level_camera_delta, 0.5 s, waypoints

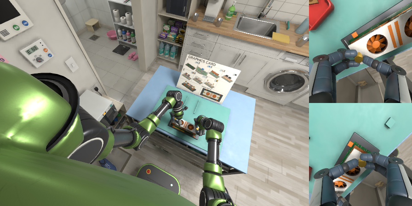R 303 875 322, -1 100 -2, 21 -1 -98, 6, tips 0 -13 128, 12 7 129, -12 14 131. L 153 876 393, 0 100 1, 45 1 -89, 6, tips 0 11 128, 12 -15 131, -12 -8 128. Base. Camera 948, 0 85 53, 100 0 0

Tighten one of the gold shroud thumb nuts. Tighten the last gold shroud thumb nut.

R499499501502514499494t500503498i500500500m500496498 L501498500498514501494t500497498i500505498m500499501 B500500500
